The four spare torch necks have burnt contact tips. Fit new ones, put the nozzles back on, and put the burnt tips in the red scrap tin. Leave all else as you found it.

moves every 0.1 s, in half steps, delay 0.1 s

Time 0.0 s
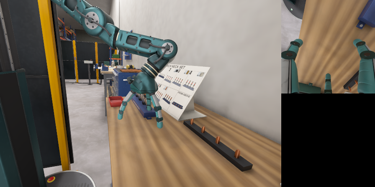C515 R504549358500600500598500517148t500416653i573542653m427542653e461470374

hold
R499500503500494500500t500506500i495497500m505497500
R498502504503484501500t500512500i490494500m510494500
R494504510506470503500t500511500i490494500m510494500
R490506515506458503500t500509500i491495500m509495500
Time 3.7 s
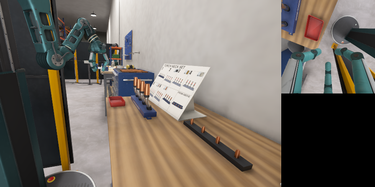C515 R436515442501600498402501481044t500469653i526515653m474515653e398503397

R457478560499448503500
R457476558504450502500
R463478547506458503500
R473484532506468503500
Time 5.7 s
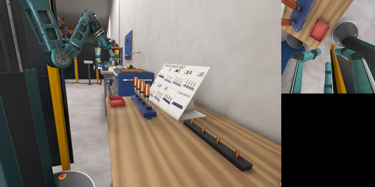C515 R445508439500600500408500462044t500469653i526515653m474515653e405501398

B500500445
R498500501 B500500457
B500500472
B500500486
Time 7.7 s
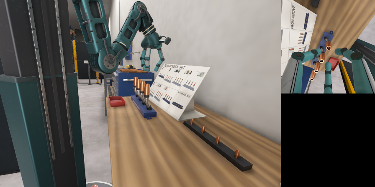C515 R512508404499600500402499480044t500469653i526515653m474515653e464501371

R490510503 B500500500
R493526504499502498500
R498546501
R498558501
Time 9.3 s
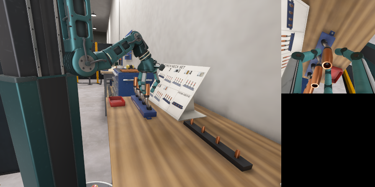C515 R509536405501600500402500480044t500469653i526515653m474515653e450504357

R505500497
hold
R503500501
hold
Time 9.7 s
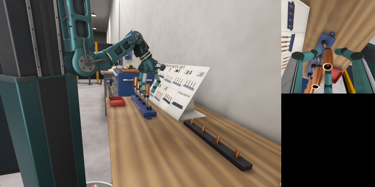C515 R510536405501600500402500480044t500469653i526515653m474515653e450504357

hold
Rt500503500i497498500m503498500
Rt500505500i495497500m505497500
Rt500505500
Rt500505500i495497500m505497500
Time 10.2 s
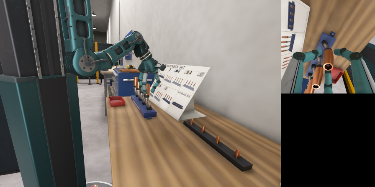C515 R510536405501600500402500480037t500473653i523513653m477513653e450504358

Rt500505500i495497500m505497500
Rt500505500i495497500m505497500
Rt500505500i495497500m505497500
Rt500506498i492496497m507496497
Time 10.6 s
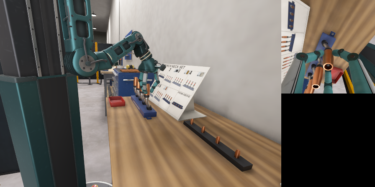C515 R510536405501600500402501480027t500478653i519511653m481511653e450504358

Rt500517492i478488487m522488487
Rt500527484i467481475m533481475
R500498500t500529482i464479471m536479471
R499488498
R499476498
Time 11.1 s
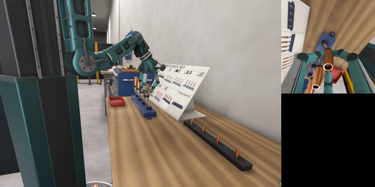C515 R510536405500600500402500481023t500480652i517510652m483510652e450504358

R500456500
R500442500
R498438497
R499438494
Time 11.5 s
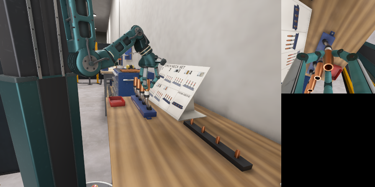C515 R510528405501600500402501481023t500481652i517510652m483510652e453504360

R496456486
R493486472498502501500
R488524452498504501500
R487552438501504502500
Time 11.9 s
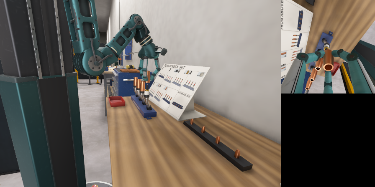C515 R509520402501600500402501481023t500481652i517510652m483510652e455503362

R487574438501504502500
R490586443500506500500
R493594448
R493598453501504497500
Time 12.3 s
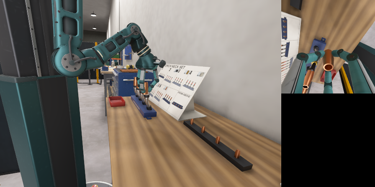C515 R506534389499600500401499484023t500481652i517510652m483510652e441503351

R493598460501506497500
R492594467500506500500
R495578480500504500500
R498560492
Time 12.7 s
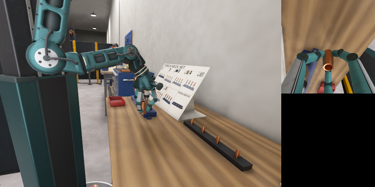C515 R505554381499600500401499488023t500481652i517510652m483510652e430501346

R501538497
R500522500
hold
hold
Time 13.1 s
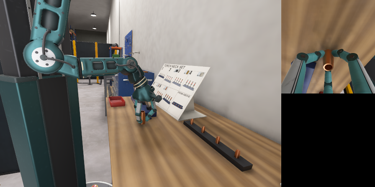C515 R505564380500600500401500489023t500481652i517510652m483510652e429500346

hold
hold
Rt500521489i472484481m528484481
R501500502500498500500t500508497i489494495m511494495
Rt500499500i501500500m499500500
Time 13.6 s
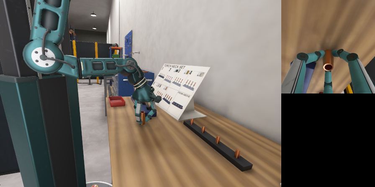C515 R505564380500600500401500489023t500480652i517510652m483510652e429500346

R500500500500496500500t500499500
Rt500499500i501501500m499501500
R500496500500496500500t500499499i501501499m499501499
R500478500t500495499i505503499m495503499
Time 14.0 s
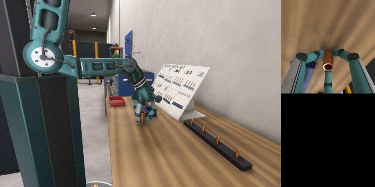C515 R505564380500600500401500486029t500478652i520511653m480511653e429500346

R500454500t500492500i507504500m494504500
R500426500t500494500i505503500m495503500
R499406503t500497501
R499396514500498500500
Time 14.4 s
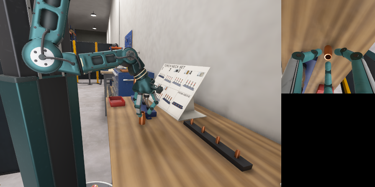C515 R505552380500600500401500485042t500471652i525515652m475515652e429500346

R498396529500496500500
R503406549498494501500
R508418569
R516436583499496503500
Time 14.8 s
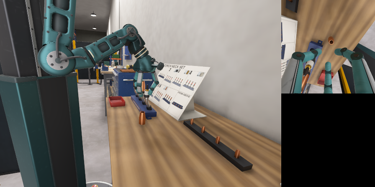C515 R505532387501600500402501482043t500470653i526515652m474515652e436502348

R523454586
R521476571501498502500
R515492549
R509500523
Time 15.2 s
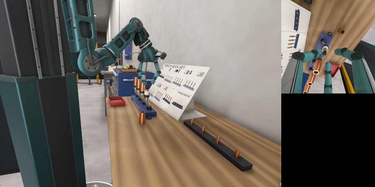C515 R509524403500600500402500481043t500470653i526515652m474515652e453504360

R504500507
hold
hold
R500514500t500505500i496498501m504498501
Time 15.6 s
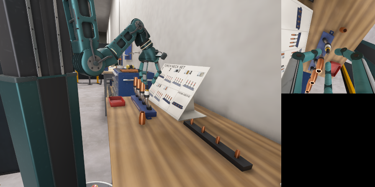C515 R510524405500600500402500481043t500470653i526515652m474515652e455503362

R500528500
R499534498t500506500i496498500m504498500
R499530498t500506500i495497500m505497500
R500518500t500505500i495497500m505497500
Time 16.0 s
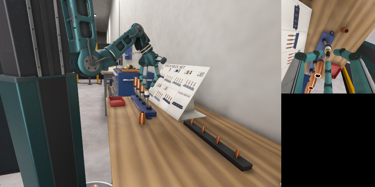C515 R510528405500600500402500481034t500475653i522513653m478513653e453504360

Rt500505500i495497500m505497500
Rt500505500i495497500m505497500
Rt500505500i495497500m505497500
Rt500505500i495497500m505497500
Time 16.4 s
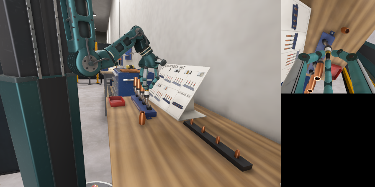C515 R510531405500600500402500481020t500483653i516509653m484509653e452504359

Rt500505500i495497500m505497500
Rt500505500i494497500m506497500
Rt500506499i494497499m506497499
Rt500502499i497498498m503498498
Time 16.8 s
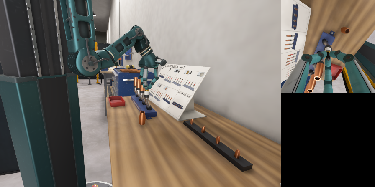C515 R510530405500600500402500481009t500488653i511507654m488507654e452504359

Rt500506496i492495494m509495494
Rt500511494i486492491m514492491
R499498498t500514493i483490489m517490489
R499490498t500513493
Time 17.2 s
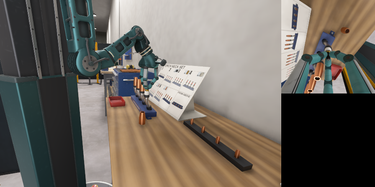C515 R510531405500600500402500481007t500489652i510506652m489506653e452504359

R500480500
R500464500500498500500
R497450502
R488452507500494500500
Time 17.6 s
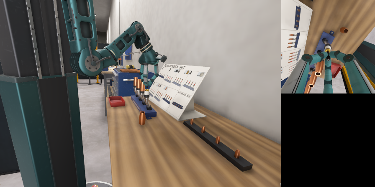C515 R510525405500600501402500480006t500489652i510506652m490506652e453503361

R474464515500490500500
R451488531500486500500
R431510545498482501500
R421530555498482501500
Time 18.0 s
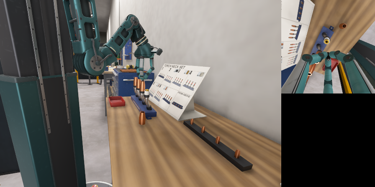C515 R502520410500600500404501472006t500489652i510506652m490506652e455503363

R421542563500480500500
R423548566501480502500
R427552569501480502500
R428554570501480502500
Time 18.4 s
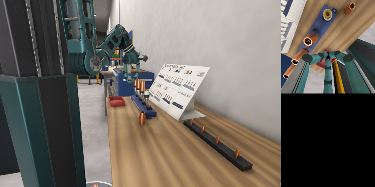C515 R486528423500600499409500459006t500489652i510506652m490506652e452504361

R430556571501480502500
R433556572503482501500
R435558571503480501500
R438558571501480502500
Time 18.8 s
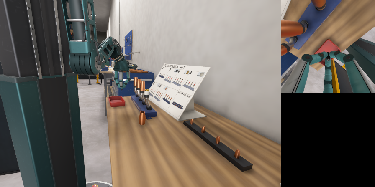C515 R471540438501600499416500446006t500489652i510506652m490506652e451503365

R444556567501482502500
R460546554503486501500
R475532536503488501500
R488516519
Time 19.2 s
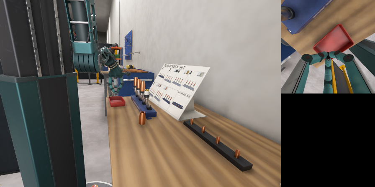C515 R462550449501600499422500437006t500489652i510506652m490506652e450502373

R497506506
R500500500501500502500
hold
hold
